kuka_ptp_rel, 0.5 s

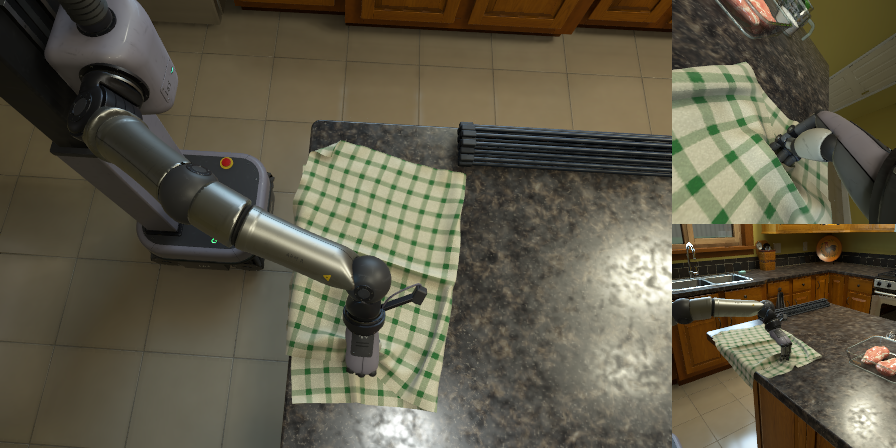R joints 119 38 21 39 -76 -72 84, 568 -538 927, 3 -4 -100, -4 -100 4, 0, tips 11 53 99, 18 41 105, 4 34 101, -10 39 103. Torso joints 661. Camera 519 -581 1767, -2 32 -95, 100 7 0

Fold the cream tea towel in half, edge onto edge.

PTP_REL {A1 -3.09, A2 -2.56, A3 1.72, A4 -8.59, A5 2.39, A6 -2.48, A7 -5.07}
SET_thumb({thumb_x -0.8, thumb_y -2.5, thumb_z 2.1})
SET_middle({middle_x -0.5, middle_y 1.3, middle_z 0.5})
